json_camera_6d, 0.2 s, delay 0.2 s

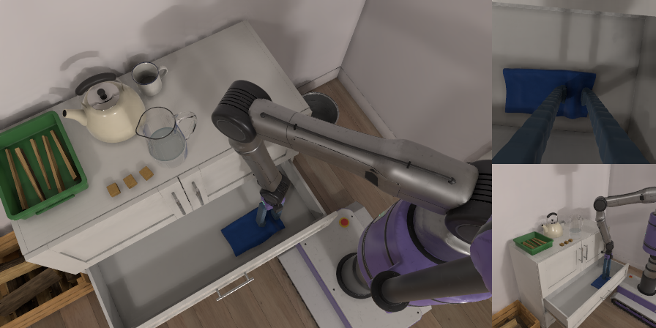R 97 233 1716, -1 37 93, 88 -43 18, 42. Camera 2021, 1 -37 -93
{"arm": {"position": [0.097, 0.233, 1.716], "rotation": [-0.467, -0.822, 0.325, 0.884, -0.432, 0.177], "gripper": 0.042}}

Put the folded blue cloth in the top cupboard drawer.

{"arm": {"position": [0.101, 0.231, 1.717], "rotation": [-0.466, -0.823, 0.325, 0.885, -0.432, 0.174], "gripper": 0.054}}
